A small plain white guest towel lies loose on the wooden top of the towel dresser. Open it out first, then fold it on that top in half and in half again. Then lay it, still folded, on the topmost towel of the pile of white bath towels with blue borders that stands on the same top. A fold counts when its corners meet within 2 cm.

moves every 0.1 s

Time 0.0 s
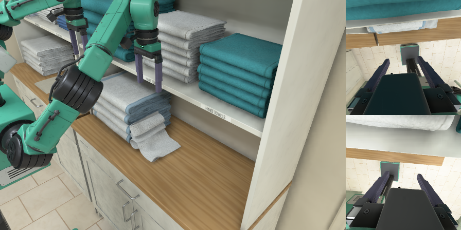C533 R480601442500600500569500428080e443574386 L409599501500600500570500428080e341565486

R499499499 L499499499
R499502499 L498502499
R498509500e500509501 L498510500e501509501
R498517500e500518501 L499518500e501518501
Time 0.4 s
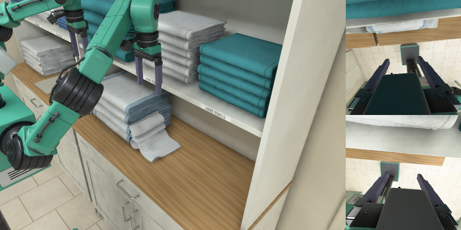C533 R479604442500600500569500428080e444575386 L409602501500600500570500429080e341566486

R499522500e501523501 L499522500e501523501
R499523500e501522500 L499522500e500522501
R499519499e500520502 L499519499e502521500
R499510499e499515504 L499511499e503516498
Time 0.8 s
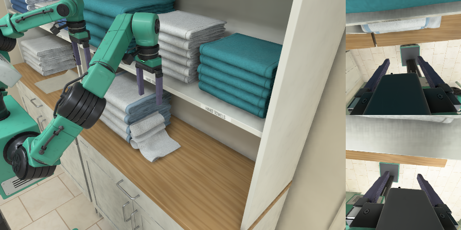C533 R480613442500600500569500428080e444584386 L409611501500600500570500429080e341575486

R498502499 Le503508499
hold
hold
hold
hold
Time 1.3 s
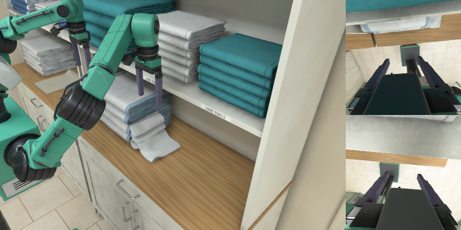C533 R479613442500600500569500428080e443586386 L409611501500600500570500429080e341577486

R499523495503500496497
R498546491507500493494
R498555488509500492500
R499553489509500492500
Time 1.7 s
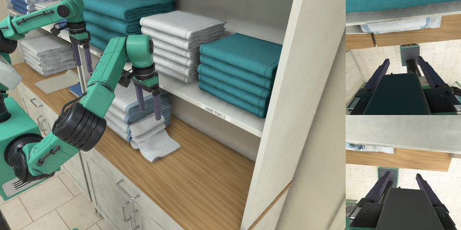C533 R480628440509599508569500428074e446592370 L409611501500600500570500429080e341577486

R503550493509500491500
R507547496510499489500
R511544499511499488500
R515541500512500488497
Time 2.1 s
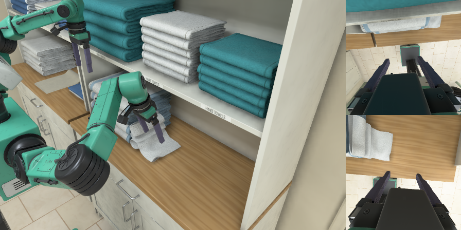C533 R483649438524594523570500428074e450610354 L409611502500600500570500429080e342577486

R521538502513500487497 L498499499
R523532504513500486500
R515518503508500490500
R505506500
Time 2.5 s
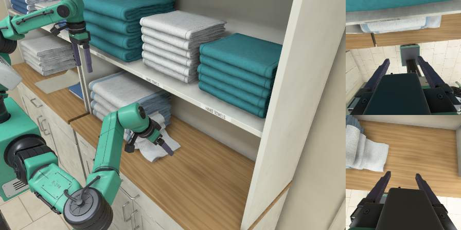C533 R491662439538584538570501428071e450633347 L409611501500600500570500429080e341577486

hold
hold
hold
hold
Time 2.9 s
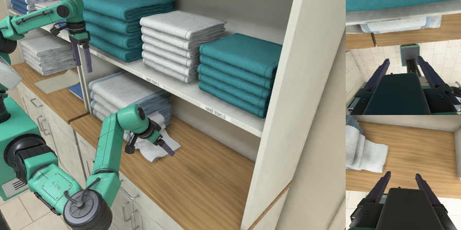C533 R492662439539584538570500428071e450634347 L409611501500600500570500429080e341577486

hold
hold
R498498500
R497498500
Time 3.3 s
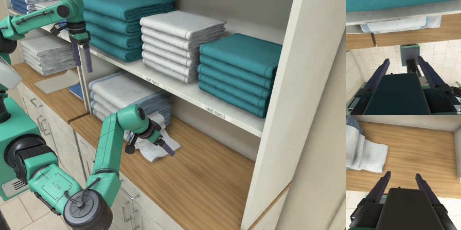C533 R492662439539584538570500428071e450634347 L409611501500600500570500429080e341577486

hold
hold
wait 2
R501500499
R503501499501500501500
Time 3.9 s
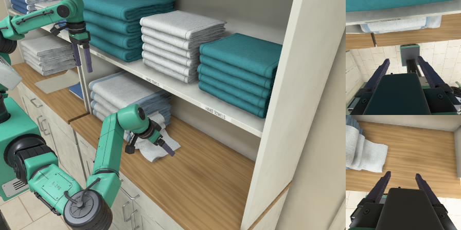C533 R492662439539584538570500428071e450634347 L409611501500600500570500429080e341577486

R505504499502501502500
R507506499503501503500
R509508500504500504500e500511501 Le501500500
R510511502504499505500e502515504
